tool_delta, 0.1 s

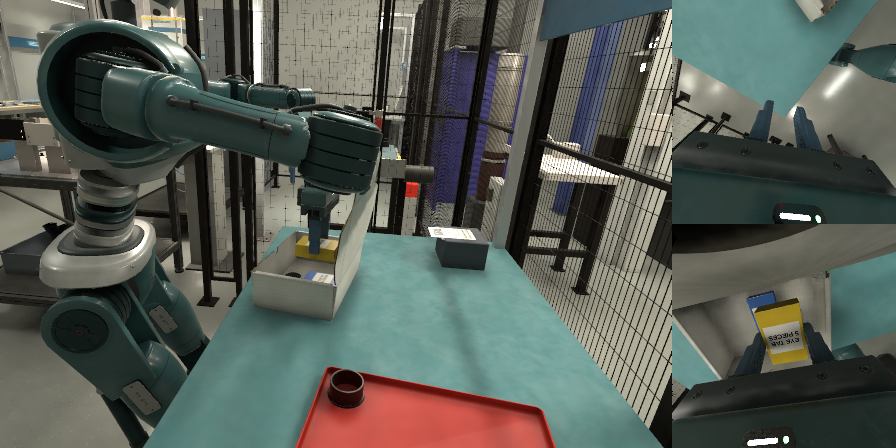R -19 313 761, -1 100 0, -25 -1 -97, 52. L -87 260 1091, 1 100 1, -96 1 -27, 30. Base. Camera 442, 2 34 94, 100 -5 0

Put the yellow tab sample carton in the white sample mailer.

R503442500501501501488 L500500500 B500500500
